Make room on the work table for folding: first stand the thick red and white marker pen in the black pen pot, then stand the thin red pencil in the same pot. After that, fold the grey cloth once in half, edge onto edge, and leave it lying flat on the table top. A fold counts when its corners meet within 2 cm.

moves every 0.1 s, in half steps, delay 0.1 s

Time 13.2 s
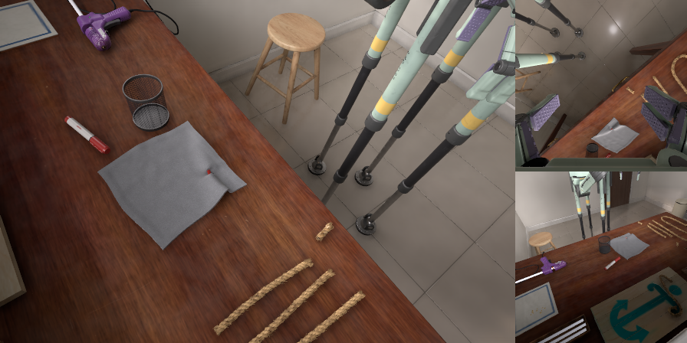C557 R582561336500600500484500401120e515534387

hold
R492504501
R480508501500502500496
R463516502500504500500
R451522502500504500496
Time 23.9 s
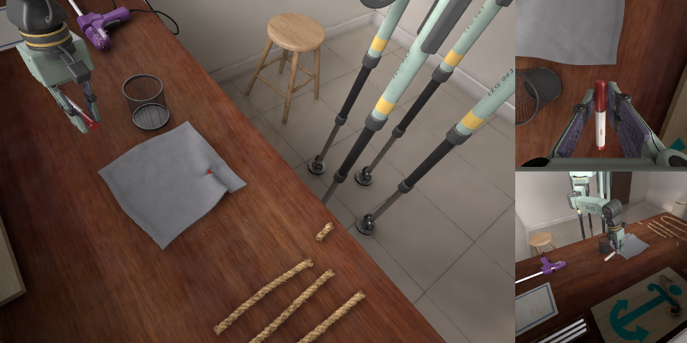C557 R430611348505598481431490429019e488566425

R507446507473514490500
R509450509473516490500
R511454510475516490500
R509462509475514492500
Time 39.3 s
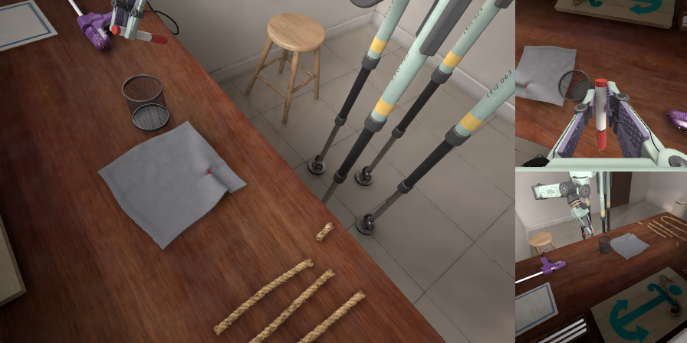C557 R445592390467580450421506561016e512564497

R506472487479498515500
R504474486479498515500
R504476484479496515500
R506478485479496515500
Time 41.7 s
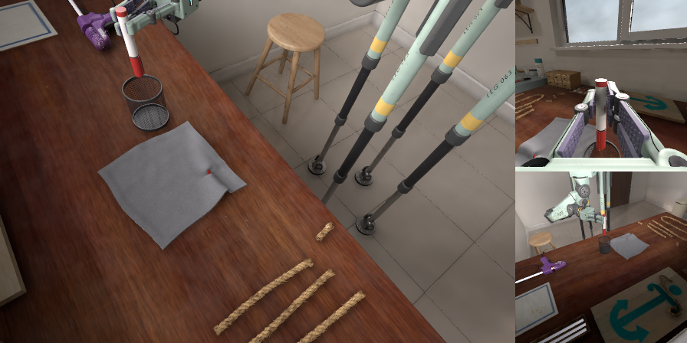C557 R453580372452500412412500548016e524614499

R498524500504500499500
R498530500507500497500
R498538498507500495500
R498544498507500495500
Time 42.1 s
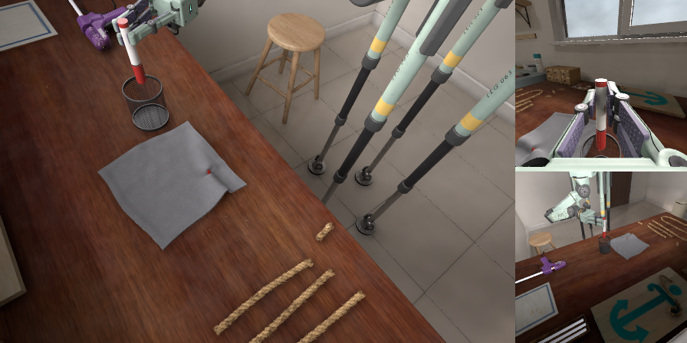C557 R453586372452505413412500548016e524615499

R498546498509500495500
R498544498509500495500e503498505
R498546500509500495500
R498546500509500495500
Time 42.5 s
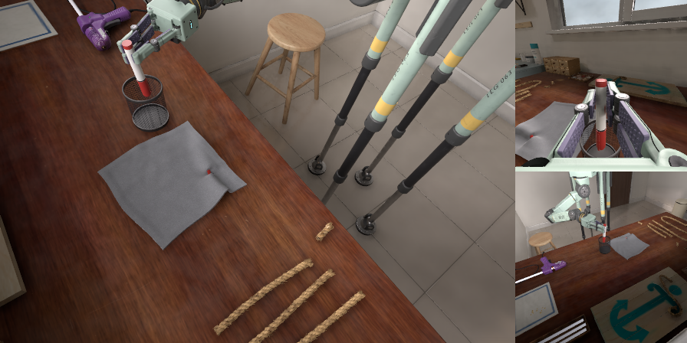C557 R452596372452511413412500548016e525615500

R498540498507500495500
R500534498507500497500
R500526498
R500518500504500499500
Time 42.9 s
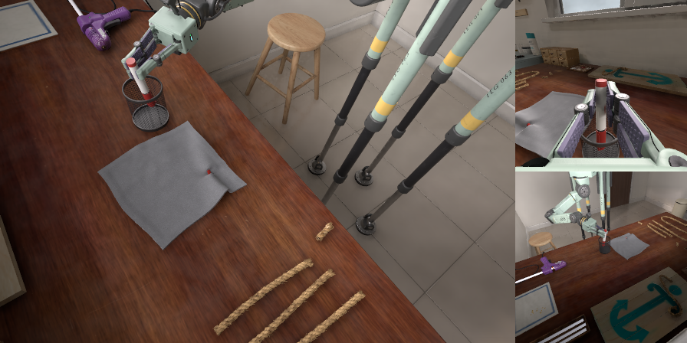C557 R452604371452516414412500548016e526617500

R500508500502500498500
R500502500
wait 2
R500502500
R500504500
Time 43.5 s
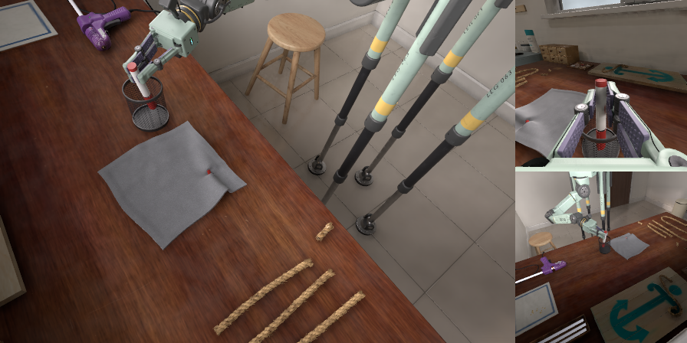C557 R452605371452518414412500548016e526617500

R500506500
R500506500
R500506500
R500508500
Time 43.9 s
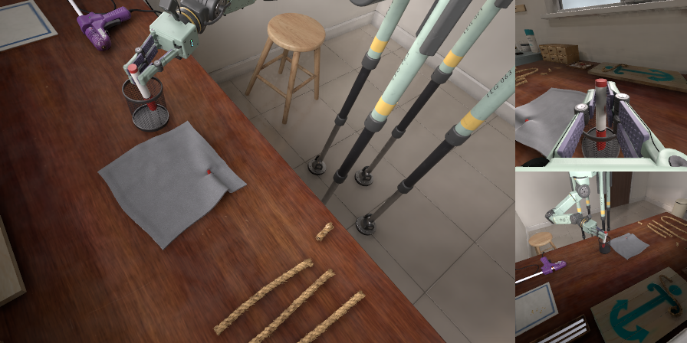C557 R452606371452518414412500548016e527617499

R500508500
R500506500
R500506500e500498502
R500506500
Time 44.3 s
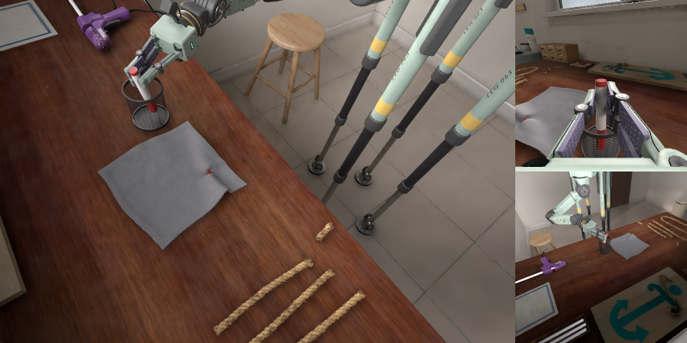C557 R452608371452518414412500548016e527618500

R500506500
R500508500
R500508500
R500506500
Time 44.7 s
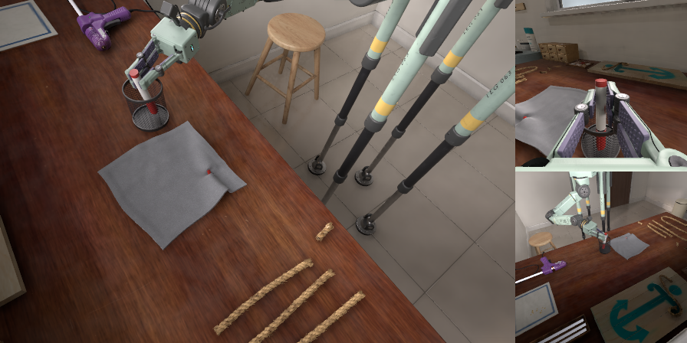C557 R452609371452518414412500548016e527618500

R500506500
hold
hold
R500498500500500500515
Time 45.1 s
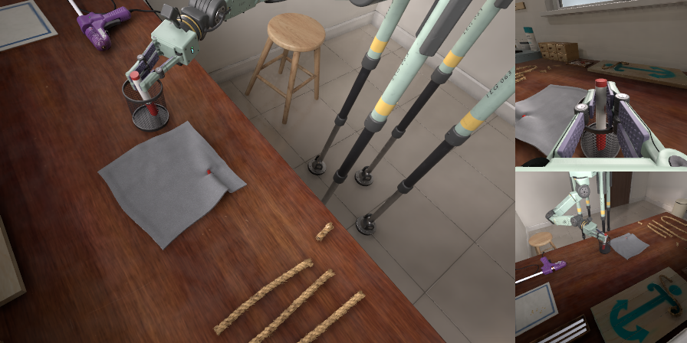C557 R452610371452518414412500548016e527619500

R500496500500500500516
R500494500
R500494500500500500515
R500496500
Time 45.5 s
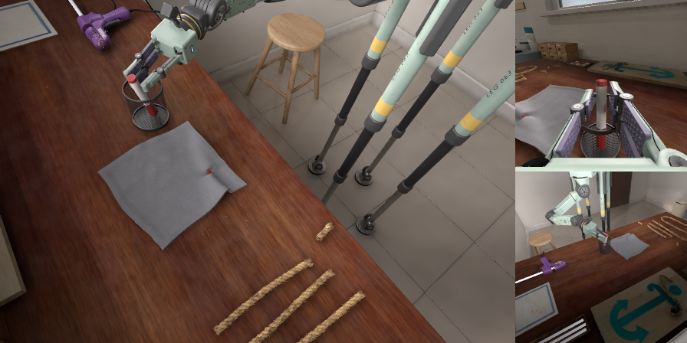C557 R452609371452518414412500548033e527618500

R500496500500500500504
R500496500
R502494500
R503492505
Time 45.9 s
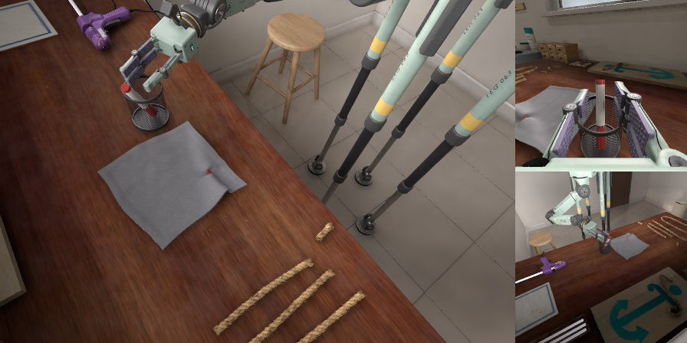C557 R452609371452518414412500548040e527618500

R504490511500500500503
R509486518
R511480522500500500503
R511472522507500497500
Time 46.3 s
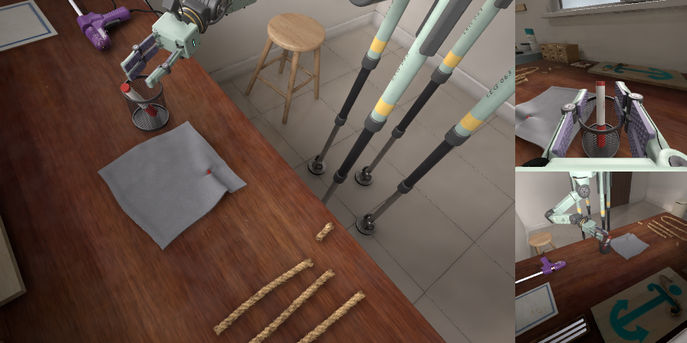C557 R454606374452518414413500548044e529615503

R511468520513500492500e490436523
R510466516516500490500
R508468513516500490500
R505474509513500492500
